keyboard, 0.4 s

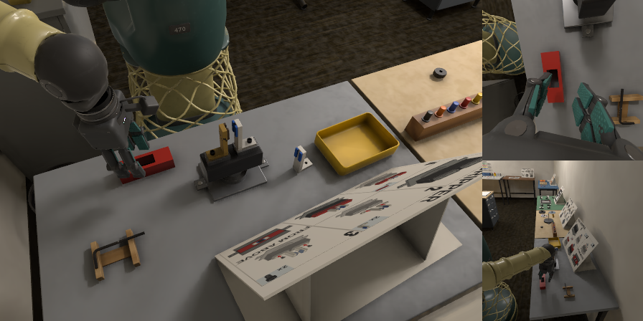R -208 519 379, 6 99 9, 1 9 -100, 50. Camera 601, 0 81 58, 100 0 0

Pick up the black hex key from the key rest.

> a4 r6 s19 i4 e15 l1 x1
